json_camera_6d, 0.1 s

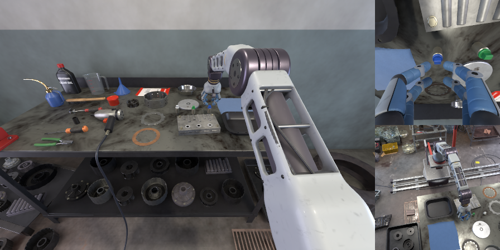R 138 -147 893, 0 57 82, -100 0 0, 24, tips 18 -20 147, 18 19 146, -18 19 146, -18 -19 147. Base. Camera 487, 0 -81 -59
{"arm": {"position": [0.138, -0.147, 0.893], "rotation": [0.003, 0.821, -0.571, -1.000, 0.002, -0.002], "gripper": 0.024, "thumb": [0.018, -0.020, 0.147], "index": [0.018, 0.019, 0.146], "middle": [-0.018, 0.019, 0.146], "ring": [-0.018, -0.019, 0.147]}, "base": [0.000, 0.000, 0.000]}

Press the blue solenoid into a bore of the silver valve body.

{"arm": {"position": [0.137, -0.138, 0.900], "rotation": [0.003, 0.822, -0.570, -1.000, 0.002, -0.002], "gripper": 0.025, "thumb": [0.018, -0.020, 0.146], "index": [0.018, 0.020, 0.147], "middle": [-0.018, 0.020, 0.147], "ring": [-0.018, -0.020, 0.147]}, "base": [0.000, 0.000, 0.000]}
